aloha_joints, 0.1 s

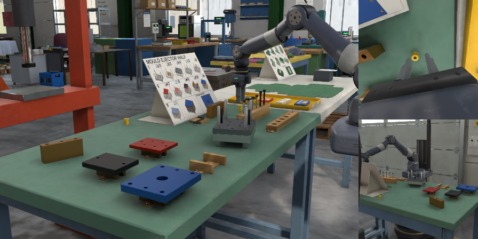R joints 18 61 50 0 70 -17, 638 -189 904, 0 0 -100, -1 -100 0, 38. Torso joints 513. Base. Camera -66 1542 1252, 50 -83 -23, -86 -51 -1
[0.315, 1.059, 0.867, -0.004, 1.215, -0.302, 0.34, 0.513, 0.000, 0.000, 0.000]

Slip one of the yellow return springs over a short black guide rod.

[0.300, 1.053, 0.902, -0.003, 1.187, -0.288, 0.34, 0.513, 0.000, 0.000, 0.000]
